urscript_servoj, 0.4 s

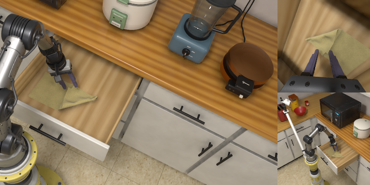R joints -11 3 63 86 -40 33 16, 369 -13 786, 9 -33 -94, -49 81 -34, 36. Camera -218 -306 1871, 55 2 -84, 38 -89 23
servoj([-0.1917, 0.0601, 1.0923, 1.5016, -0.6960, 0.5707, 0.2717])
rq_move(142)

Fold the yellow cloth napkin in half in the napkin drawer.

servoj([-0.3723, 0.1476, 1.2060, 1.2983, -0.8264, 0.8526, 0.8528])
